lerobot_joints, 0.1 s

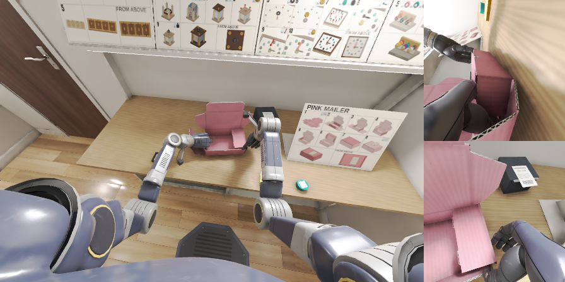R joints -17 31 15 74 -7 -85 43, 560 -112 843, -17 41 -90, 79 -50 -37, 45, tips 13 15 125, 21 74 125, 4 74 125, -13 75 122, -28 78 110. L joints 25 20 -29 69 62 -53 -124, 585 111 803, 70 -7 -71, 2 100 -8, 0, tips 15 -43 122, 23 -55 125, 6 -53 124, -11 -43 56, -22 -42 51. Torso joints 620. Base. Camera 103 10 1472, 59 8 -81, 14 -99 0
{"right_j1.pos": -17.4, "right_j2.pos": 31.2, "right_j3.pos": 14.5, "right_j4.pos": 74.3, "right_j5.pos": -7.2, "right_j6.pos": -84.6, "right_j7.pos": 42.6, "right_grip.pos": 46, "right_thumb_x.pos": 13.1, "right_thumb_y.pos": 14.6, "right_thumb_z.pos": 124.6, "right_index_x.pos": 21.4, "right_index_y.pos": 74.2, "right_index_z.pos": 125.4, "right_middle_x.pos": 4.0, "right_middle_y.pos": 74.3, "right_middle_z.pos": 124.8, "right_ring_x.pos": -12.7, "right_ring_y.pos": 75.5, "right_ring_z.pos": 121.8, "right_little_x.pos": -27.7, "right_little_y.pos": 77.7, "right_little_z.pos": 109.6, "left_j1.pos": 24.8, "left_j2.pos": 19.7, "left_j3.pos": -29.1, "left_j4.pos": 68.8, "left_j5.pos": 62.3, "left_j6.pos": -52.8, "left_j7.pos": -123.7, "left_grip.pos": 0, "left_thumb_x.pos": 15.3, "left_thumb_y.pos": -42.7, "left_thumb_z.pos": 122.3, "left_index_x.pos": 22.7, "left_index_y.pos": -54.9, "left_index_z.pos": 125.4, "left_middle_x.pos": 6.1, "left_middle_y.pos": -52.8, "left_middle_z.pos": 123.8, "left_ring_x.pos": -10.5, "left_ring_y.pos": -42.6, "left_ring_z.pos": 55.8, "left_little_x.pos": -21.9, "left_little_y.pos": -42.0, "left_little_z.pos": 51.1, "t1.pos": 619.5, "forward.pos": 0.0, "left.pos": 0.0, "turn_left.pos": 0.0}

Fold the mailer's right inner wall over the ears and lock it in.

{"right_j1.pos": -17.5, "right_j2.pos": 31.2, "right_j3.pos": 14.5, "right_j4.pos": 73.8, "right_j5.pos": -7.4, "right_j6.pos": -84.0, "right_j7.pos": 43.0, "right_grip.pos": 29, "right_thumb_x.pos": 18.1, "right_thumb_y.pos": 25.6, "right_thumb_z.pos": 124.5, "right_index_x.pos": 21.4, "right_index_y.pos": 74.3, "right_index_z.pos": 125.4, "right_middle_x.pos": 4.0, "right_middle_y.pos": 73.9, "right_middle_z.pos": 124.7, "right_ring_x.pos": -12.7, "right_ring_y.pos": 75.5, "right_ring_z.pos": 121.8, "right_little_x.pos": -27.8, "right_little_y.pos": 77.8, "right_little_z.pos": 109.6, "left_j1.pos": 24.9, "left_j2.pos": 21.7, "left_j3.pos": -29.1, "left_j4.pos": 65.3, "left_j5.pos": 65.6, "left_j6.pos": -56.0, "left_j7.pos": -128.2, "left_grip.pos": 0, "left_thumb_x.pos": 21.1, "left_thumb_y.pos": -78.6, "left_thumb_z.pos": 100.3, "left_index_x.pos": 18.9, "left_index_y.pos": -33.2, "left_index_z.pos": 114.6, "left_middle_x.pos": 4.5, "left_middle_y.pos": -35.6, "left_middle_z.pos": 112.9, "left_ring_x.pos": -10.7, "left_ring_y.pos": -42.9, "left_ring_z.pos": 55.4, "left_little_x.pos": -21.3, "left_little_y.pos": -41.3, "left_little_z.pos": 51.2, "t1.pos": 618.9, "forward.pos": 0.1, "left.pos": 0.0, "turn_left.pos": 0.0}
